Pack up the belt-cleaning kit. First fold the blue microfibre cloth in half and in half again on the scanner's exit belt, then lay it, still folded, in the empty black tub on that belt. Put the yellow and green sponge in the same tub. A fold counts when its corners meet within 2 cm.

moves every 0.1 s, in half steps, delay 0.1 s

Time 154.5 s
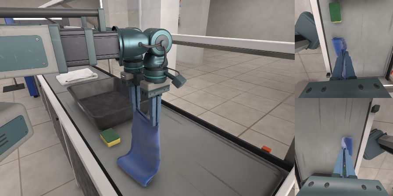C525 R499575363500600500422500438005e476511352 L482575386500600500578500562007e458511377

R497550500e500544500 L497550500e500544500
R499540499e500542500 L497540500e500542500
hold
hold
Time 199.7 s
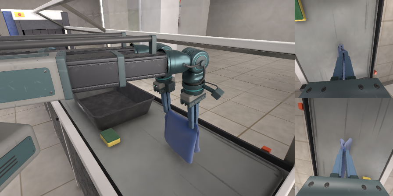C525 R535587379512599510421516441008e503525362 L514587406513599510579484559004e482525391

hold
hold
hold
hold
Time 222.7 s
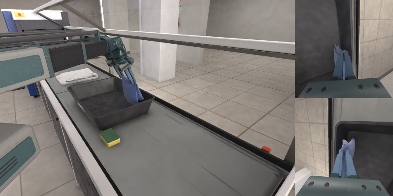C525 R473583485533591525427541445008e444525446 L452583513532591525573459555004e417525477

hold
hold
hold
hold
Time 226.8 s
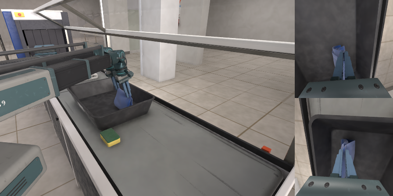C525 R465604479517598513422521441008e445541447 L444604507517598513578479559004e419541478

R499516499e501520501 L499516499e501520501
hold
hold
hold
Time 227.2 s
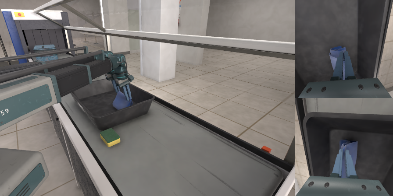C525 R465607479517598513422521441008e445546447 L444607507517598513578479559004e419546478

hold
R496496496 L495496497
R482496486 L481496487
R466496474 L468496475499500501500
R459496469499500501500 L459494469
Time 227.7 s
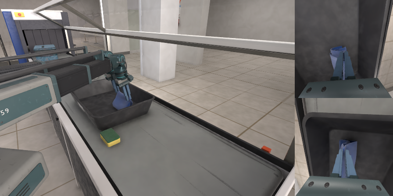C525 R464608478517598513422521441008e444546446 L443608506517598513578479559004e418546477

R459496469 L459496469
R459496469 L458496470500500503500
R461496471499500501500 L459496472
R469496477 L469496477
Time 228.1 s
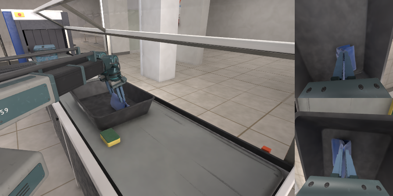C525 R455607472516598512422521441008e437546440 L435608500516598512578480559004e410546471

R478498482 L478496484
R488498489 L488496492
L495496497
L499496499
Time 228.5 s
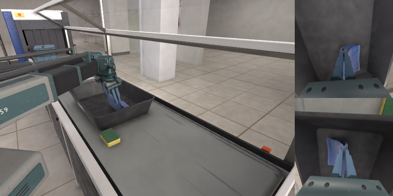C525 R451607468516598512422520441008e433546436 L430607497516598512579480559004e406546468

hold
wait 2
R499500499 L499500499
R499512499e501516501 L499512499e500516503
R499530499e503532503 L499530499e500532503
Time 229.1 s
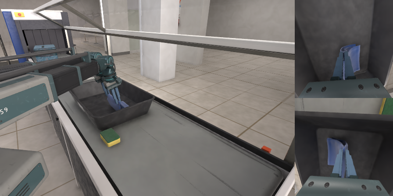C525 R451608469516598512422520441008e433546437 L430608497516598512579480559004e406546468

R499544499e503544503 L499544499e503544503
R499554499e505546506 L499552499e504546504
R499554499e505544506 L499554499e505544506
R499552499e504544504 L497552500e502544506
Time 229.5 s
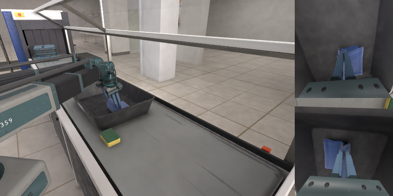C525 R451616469515598512422519441008e433554437 L430616496515598512579481559004e406554468

R499548499e501544501 L497548500e500544503
R499538499e499542499 L499538499e496542498
hold
hold
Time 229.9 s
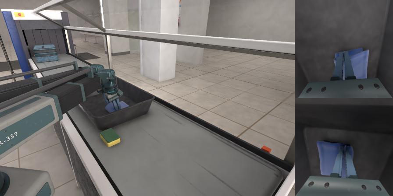C525 R451626469516598512422520441008e433564437 L430626496516598512579480559004e406564468

hold
hold
hold
R477500480500500500500 L475498484501500499500
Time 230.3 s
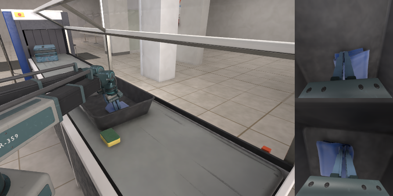C525 R451626469516598512422520441008e433565437 L430626496516598512579480559004e406565468

R455498465501500499500 L454498469503500497500
R443496454502500496500 L443494460504500496500
R446496457500500497500 L446496460503500497500
R457496463500500497500 L457496469503500497500
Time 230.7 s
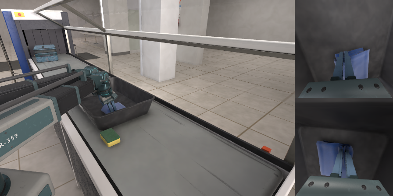C525 R442626462519597514423524441008e423565428 L421626490519597514578477558004e395565459

R469496474 L469496480
R484498485 L484496488
R493498493
hold
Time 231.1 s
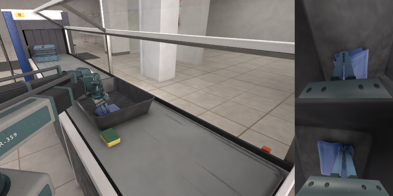C525 R437626458520597515423525441008e419565424 L416626486520597515578475558004e391565455

hold
R508488503511500488500 L508488506509500486500
R518476511519500476500 L518476514520500474500
R525466516523500469500 L522464518523500469500
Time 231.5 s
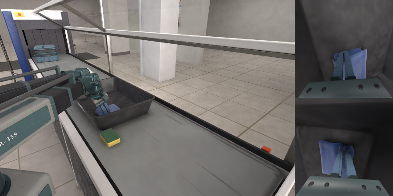C525 R438625459525595519424532443008e418565423 L417625487525595519576469557004e389565455

R527460519525500468500 L526458520525500468500
R529454520525500468500 L529452520525500468500
R530448522525500468500 L529448520525498468500
R531444523525500468500 L528444523523498469500
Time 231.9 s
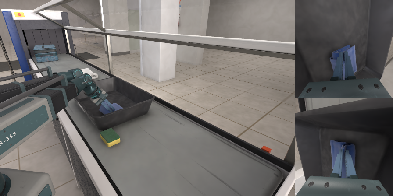C525 R444617464545582534434557450008e412565417 L423617492546582534566443549004e382565449

R534438523525500468500 L532440525523500469500
R537434526525500468500 L537434526525500468500
R539432529523502469500 L539432529525500470500
R545436533520500471500 L545434533523500472500
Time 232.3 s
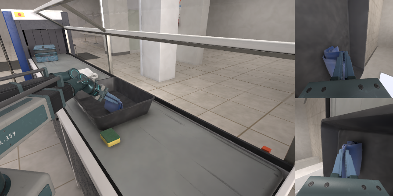C525 R452604469562563547450578462007e409565415 L431604497562563547550422538004e379565446

R549440534520500474500 L549438537520500474500
R553446539518500478500 L553446539516500478500
R556452542514500482500 L554452540514500482500
R558460542511500485500 L557460543511500485500
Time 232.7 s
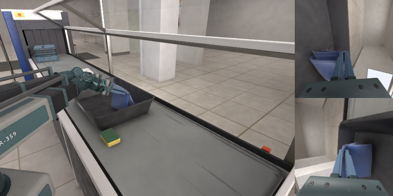C525 R463593478571545554464589473007e412565418 L442593506571545554536411527004e383565449

R557466540509500486500 L556466542508500488500
R545474533 L545474533506500492500
R530482522503502495500 L530482522504500496500
R515488508 L514488509503500497500
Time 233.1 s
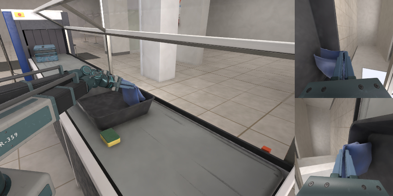C525 R474588486574537556471593478007e420565425 L453588514575537556529407522004e392565457

R504492502501500499500 L504492502
hold
hold
hold
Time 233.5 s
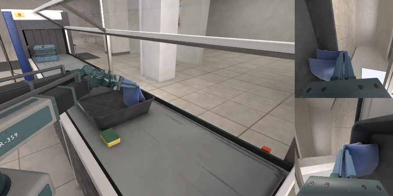C525 R475588487575536556471593479007e422565427 L454588515575536556529407521004e394565458

hold
hold
L499496499
hold
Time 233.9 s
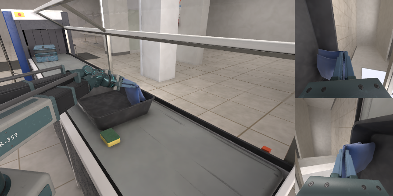C525 R475588487575536556471593479007e422565427 L454588515575536556529407521004e394565458

hold
hold
hold
hold
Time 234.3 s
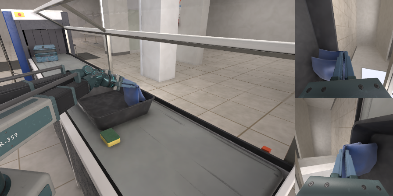C525 R475588487574536556471593479007e422565427 L454588515575536556529407521004e394565458

hold
hold
hold
hold
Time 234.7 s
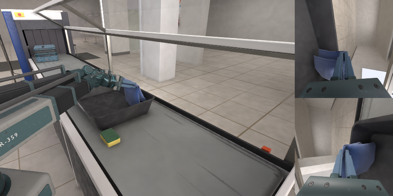C525 R475588487574536556471593479007e422565427 L454588515575536556529407521004e394565458

hold
hold
hold
hold
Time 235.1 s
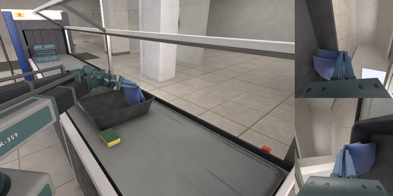C525 R475588487574536556471593479007e422565427 L454588515575536556529407521004e394565458

hold
hold
hold
hold
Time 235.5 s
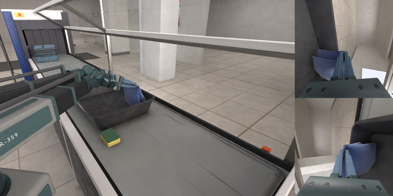C525 R475588487574536556471593479007e422565427 L454588515575536556529407521004e394565458

hold
hold
hold
hold
